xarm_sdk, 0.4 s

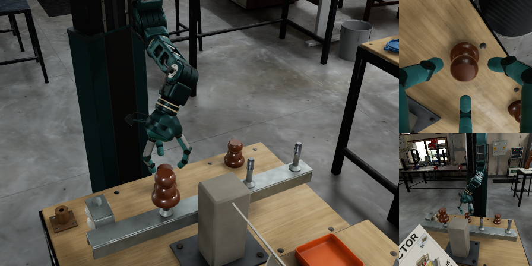R 334 -186 96, 0 0 -100, 0 100 0, 70, tips 0 -43 152, 37 22 152, -38 22 152. Base. Camera 1074 -874 878, -55 62 -56, 74 67 1
arm.set_servo_cartesian([333.6, -186.5, 96.3, -179.8, -0.2, 179.9])
arm.set_gripper_position(402)
arm.move_thumb(0.0, -43.2, 152.1)
arm.move_index(37.5, 21.6, 152.1)
arm.move_middle(-37.5, 21.7, 152.1)
base.move(0.0, 0.0, 0.0)

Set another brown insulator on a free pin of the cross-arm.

arm.set_servo_cartesian([334.3, -187.3, 70.4, -179.8, -0.1, 179.8])
arm.set_gripper_position(319)
arm.move_thumb(0.0, -40.1, 152.2)
arm.move_index(34.5, 20.0, 151.9)
arm.move_middle(-34.5, 20.0, 151.9)
base.move(0.1, 0.0, 0.0)
